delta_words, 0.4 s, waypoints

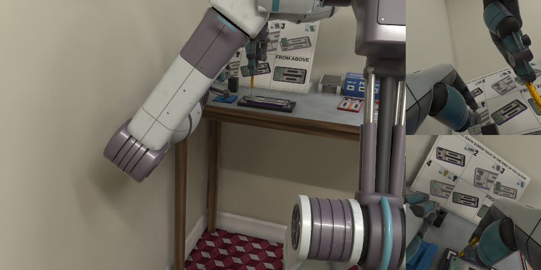R 188 318 1436, 2 100 9, 43 -9 90, 0, tips 27 46 153, 25 68 155, 9 55 79. L 96 347 1526, 44 36 82, 4 91 -42, 0, tips 22 -45 154, 25 -71 155, 9 -55 93. Base. Camera 1254, 1 37 93, 100 -3 0

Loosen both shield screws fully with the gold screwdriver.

R right 2 down 2 away 2 ccw 16 tipleft 1t498516494i504481492m500500501 L right 0 open 1t500500500i500500501m500499500 B500500500
